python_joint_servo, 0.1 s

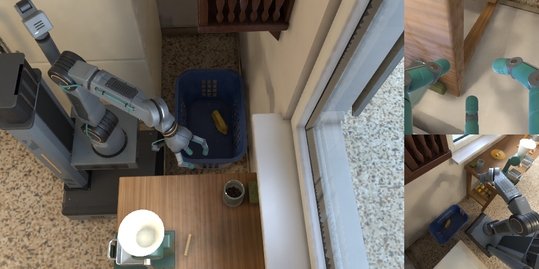R joints 28 -6 106 -16 53 -111, 452 -220 908, 48 -29 -83, 38 92 -10, 59, tips 0 -38 146, 33 18 147, -32 19 147. Torso joints 177. Camera 480 -730 2212, 0 41 -91, 100 -3 -1
arm.servo_j([0.496, -0.106, 1.856, -0.285, 0.930, -1.934])
arm.gripper.move(0.059)
arm.move_thumb(0.000, -0.038, 0.146)
arm.move_index(0.033, 0.018, 0.147)
arm.move_middle(-0.032, 0.019, 0.147)
torso.move(0.177)

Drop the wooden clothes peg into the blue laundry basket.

arm.servo_j([0.483, -0.048, 1.734, -0.617, 1.083, -1.878])
arm.move_thumb(0.000, -0.037, 0.147)
arm.move_index(0.033, 0.019, 0.147)
arm.move_middle(-0.033, 0.019, 0.147)
